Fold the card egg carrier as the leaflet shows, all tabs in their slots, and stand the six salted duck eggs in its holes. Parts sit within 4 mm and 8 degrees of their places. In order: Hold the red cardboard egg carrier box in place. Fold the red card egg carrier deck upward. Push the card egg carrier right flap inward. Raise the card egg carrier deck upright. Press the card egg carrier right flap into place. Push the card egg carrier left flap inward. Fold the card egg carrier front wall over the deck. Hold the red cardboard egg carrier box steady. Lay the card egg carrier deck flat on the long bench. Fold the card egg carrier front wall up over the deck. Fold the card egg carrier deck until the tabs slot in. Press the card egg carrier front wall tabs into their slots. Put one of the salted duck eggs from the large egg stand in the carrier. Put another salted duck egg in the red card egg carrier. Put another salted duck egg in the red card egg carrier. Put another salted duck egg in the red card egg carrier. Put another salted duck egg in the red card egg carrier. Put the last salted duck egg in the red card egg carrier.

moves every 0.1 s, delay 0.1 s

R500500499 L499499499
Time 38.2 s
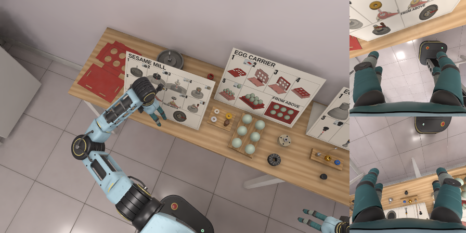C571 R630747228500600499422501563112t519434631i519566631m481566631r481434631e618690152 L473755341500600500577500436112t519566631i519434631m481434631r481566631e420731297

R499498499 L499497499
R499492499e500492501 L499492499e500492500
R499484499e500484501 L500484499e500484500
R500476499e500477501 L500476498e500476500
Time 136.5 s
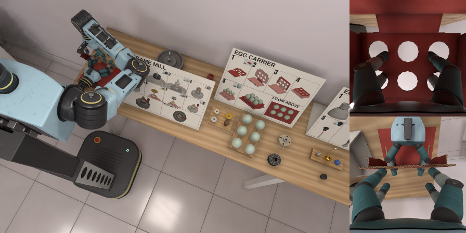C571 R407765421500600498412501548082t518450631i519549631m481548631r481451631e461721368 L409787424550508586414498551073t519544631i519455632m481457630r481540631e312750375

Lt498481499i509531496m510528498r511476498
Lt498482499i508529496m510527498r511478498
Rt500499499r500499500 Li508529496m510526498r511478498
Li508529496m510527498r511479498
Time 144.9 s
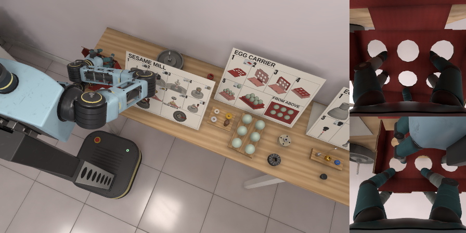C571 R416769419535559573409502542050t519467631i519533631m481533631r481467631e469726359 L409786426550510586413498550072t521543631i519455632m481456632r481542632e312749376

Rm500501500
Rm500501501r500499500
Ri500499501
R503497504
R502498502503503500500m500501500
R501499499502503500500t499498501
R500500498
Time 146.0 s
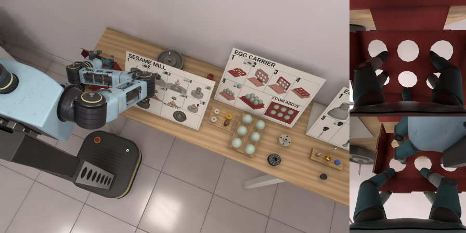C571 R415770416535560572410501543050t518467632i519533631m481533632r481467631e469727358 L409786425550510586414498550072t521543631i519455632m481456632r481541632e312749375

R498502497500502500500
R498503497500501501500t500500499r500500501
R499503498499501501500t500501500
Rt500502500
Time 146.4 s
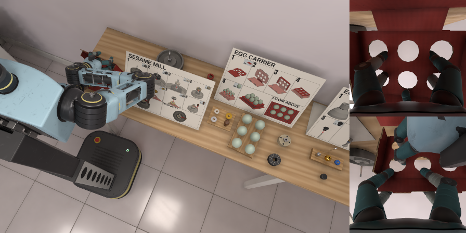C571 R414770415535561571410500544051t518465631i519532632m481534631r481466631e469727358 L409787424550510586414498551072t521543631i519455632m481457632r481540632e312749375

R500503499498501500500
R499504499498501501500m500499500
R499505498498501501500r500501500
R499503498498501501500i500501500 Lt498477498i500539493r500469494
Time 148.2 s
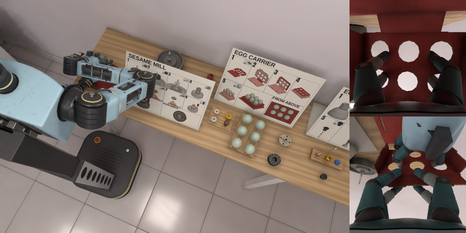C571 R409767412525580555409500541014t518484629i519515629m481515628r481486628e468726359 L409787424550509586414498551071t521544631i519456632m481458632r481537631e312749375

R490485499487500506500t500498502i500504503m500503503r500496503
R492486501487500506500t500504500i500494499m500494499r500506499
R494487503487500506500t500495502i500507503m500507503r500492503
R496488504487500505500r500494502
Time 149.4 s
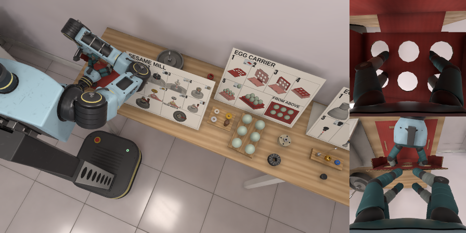C571 R405760418507599515409500541019t518482631i519517631m481517631r481482631e462724366 L409787424550509586414498551071t521544631i519456632m481458632r481537631e312749375

hold
R502501500
R503503502
R502504502
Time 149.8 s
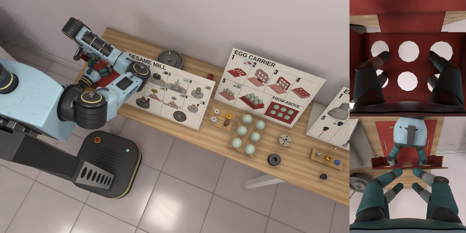C571 R406761418507599515409500541019t518482631i519517631m481517631r481482631e462724366 L409787424550509586414498551071t521544631i519456632m481458632r481537631e312749375

R501504501
R500503501
R500503501i500501500
R499504501
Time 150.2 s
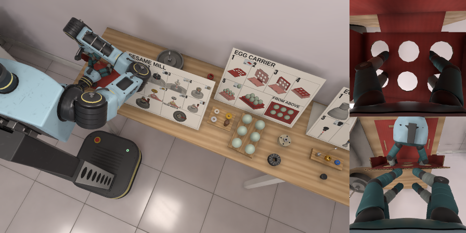C571 R406762419507599515409500541019t518482631i519517631m481517631r481482631e462724366 L409787424550509586414498551072t521544631i519456632m481458632r481536631e312749375

R499505500
Rt500500501i500502501
Ri500503501
hold
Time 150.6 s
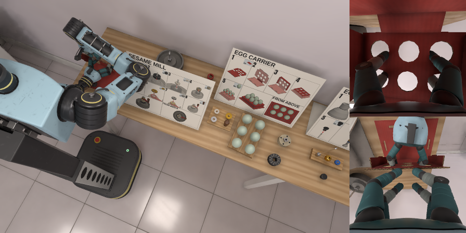C571 R406762418507599515409501541019t518482631i519517630m481517631r481482631e462724366 L409787424550509586414498551072t521544631i519456632m481458632r481536631e312749375

hold
R500505499i500503501
R499506498
R499507497i500504501
R499507497t500500501i500504502
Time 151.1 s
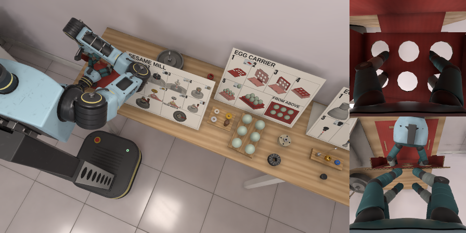C571 R405762418507599515409501541019t519482631i519517631m481517631r481482631e462724366 L409787424550509586414498551072t521544631i519456632m481458632r481536631e312749375

R499508497
R499508498
R498508498
R498509497e502500499 Lm500535494r500475496
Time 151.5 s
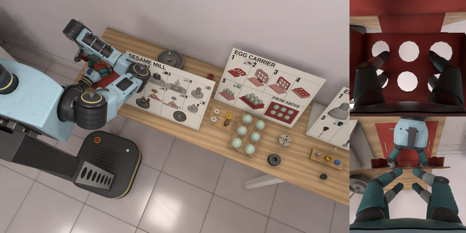C571 R405763417507599515409501541019t519482631i519517631m481517631r481482631e462725365 L408787424550509586414498551072t521544631i519456633m481459631r481535631e312749375

R499509497e502501499
R499508496 Li500535492m500535494r500483498
R499504495i500499499 Li500521495m500536494r500499502
R499503495t500500499i500498499
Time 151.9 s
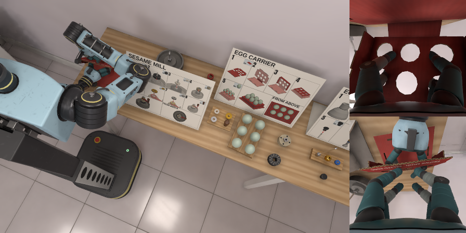C571 R405766416507599515409500541023t519482632i519520632m481517631r481482631e462725365 L409787424550509586414498551061t520545631i519468632m481459632r481522630e312750375

Lr500497501
Li500520495r500493499
Lr499491498
hold
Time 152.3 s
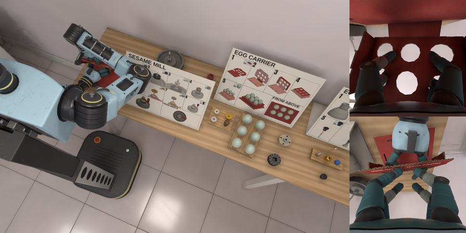C571 R404767416507599515409500541020t518483631i519519631m481517631r481482631e462725364 L409787424550509586414498551061t520546631i519469632m481460632r481524631e312750375

Lm499535493r499493499
R500498499t500492500i500505499m500507500r500493500 Li499520495r499495500
R504486503499503500500t500478500i500517499m500519500r500482500
R510473505498506501500t500463499i500529500m500530500r500471500e505485508
R516471498497509502500t500462498i500534500m500535500r500466500e516478506 Li499520495m499535494r499493499
R521476485496511503500t500478500i500526500e526476500
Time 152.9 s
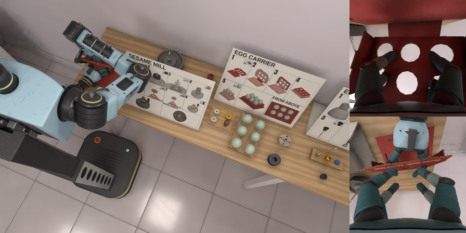C571 R406761417507599514411500545066t518455631i519538632m481538632r481463632e464721366 L409786424550509586414498551061t520546631i519468632m481460632r481525632e312749375

R524484473495511503500t500493500e533478493
R525489466495510503500e536478487
R522494462495510503500e534482483 Li499520494m499535493r499493499
R518499460495510503500e529490479 Li499520494m499535493r499493499
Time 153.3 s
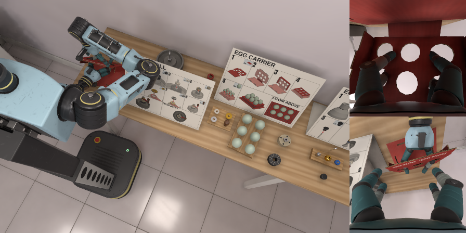C571 R415756408505600508417500556100t518442631i519557631m481558631r481443631e477714362 L409787424550509586414498551061t520546631i519468632m481460632r481525632e312749375

R513504458495509503500 Li499520494m499535493r499493499
R509507457495509502500 Li499521494m499535493r499493499
R508511456496509502500 Li499521494m499535493r499493499
R507515457496509501500 Li499521494m499535493r499493499
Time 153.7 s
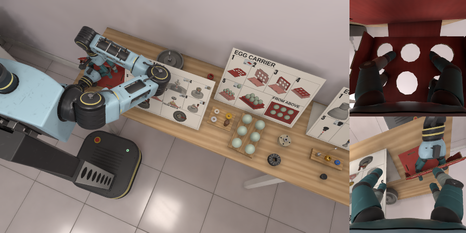C571 R419757393502600503424500565100t518442631i519558631m481558631r481443631e484715354 L409787424550509586414498551061t520546631i519468632m481460632r481525632e312749375

R505520459496510499500 Li499521494m499535493r498493499
R503525463497511497500 Li498521494m498535493r498493499
R502530469497511495500 Li498521494m498535493r498493499
R501534475497511493500 Li498521494m498535493r498493499
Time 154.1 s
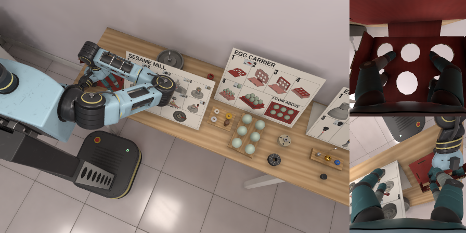C571 R421764380504600500433503574100t518442631i519558631m481558631r481443631e487719346 L409787424550509586414498551061t520546631i519468632m481460632r481525632e312749375

R499538480498510492500 Li498521494m498535493r498493499
R498538485498509492500 Li498521494m498535493r498493499
R498527490499506494500 Li498521494m498535493r498493499
Li498521494m498535493r498494499
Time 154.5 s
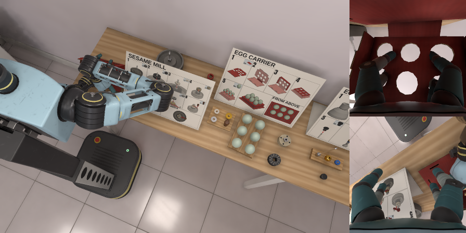C571 R422776373512599496442510581100t518442631i519558631m481558631r481443631e485723344 L409787424550509586414498551061t520546631i519468632m481460632r481525632e312749375

R499504498 Li498521494m498535493r498494499
Li498521494m498535493r498494499
Li498521494m498535493r498494499
Li498521494m498535493r498494499
